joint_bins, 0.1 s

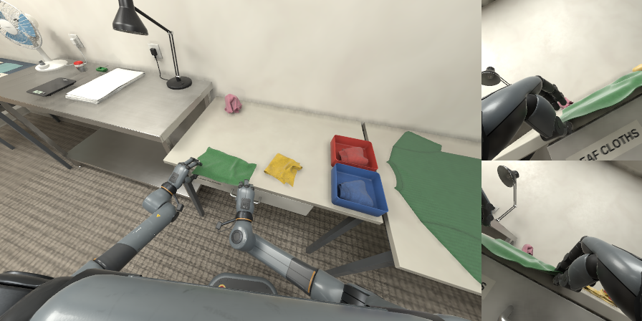R joints 8 14 -63 75 -94 -65 126, 498 38 812, 85 6 -52, 52 -10 85, 0, tips 17 36 125, 24 51 125, 6 50 125, -14 43 56. L joints -9 38 -25 91 20 26 18, 558 255 815, 73 -40 -56, -55 14 -82, 34, tips 17 -22 123, 26 -72 125, 6 -72 124, -13 -40 66. Torso joints 672. Base. Head 6 50. Camera 127 8 1422, 64 7 -77, 10 -99 0

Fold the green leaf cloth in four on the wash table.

128 128 128 128 128 128 128 0 128 128 128 128 128 128 128 128 128 128 128 128 127 128 128 128 128 128 128 38 128 127 127 128 129 127 128 129 127 128 128 128 128 128 128 128 128 128
